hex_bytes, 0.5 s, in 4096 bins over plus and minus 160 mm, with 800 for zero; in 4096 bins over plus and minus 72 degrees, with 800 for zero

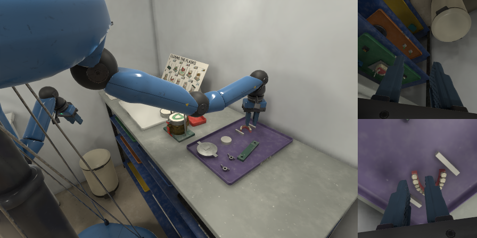R 324 521 786, -1 100 0, -100 -1 5, 24. L -598 526 891, 7 91 41, -98 -1 18, 38. Base. Camera 580, -3 52 85, 100 6 0

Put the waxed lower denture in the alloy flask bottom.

8067D88707FB8057FABFE800800800800800800996800800800
